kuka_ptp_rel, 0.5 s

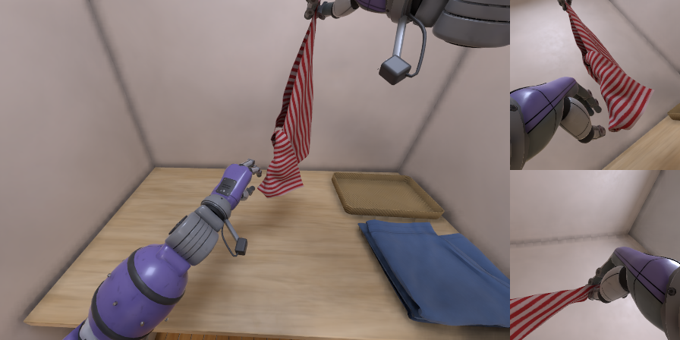R joints 155 57 -106 115 14 -20 55, 579 -101 1389, 95 17 -26, 5 73 68, 0, tips 13 39 125, 25 46 124, 8 48 126, -10 43 56. L joints 45 24 -37 121 -12 -36 41, 555 4 1031, 74 -35 -57, -52 24 -82, 28, tips 15 -26 124, 24 -67 126, 6 -70 125, -10 -41 63. Torso joints 443. Base. Head 0 35. Camera 169 0 1343, 81 0 -58, 0 -100 0

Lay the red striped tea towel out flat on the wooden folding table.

L: PTP_REL {A1 -2.75, A2 0.53, A3 2.32, A4 2.92, A5 0.83, A6 -1.20, A7 1.89}
L: GRIP(50.0)
L: SET_index({index_x -0.7, index_y -1.4, index_z -0.3})
L: SET_middle({middle_x 0.3, middle_y -1.2, middle_z 0.1})
L: SET_ring({ring_x 0.0, ring_y 2.0, ring_z 1.9})
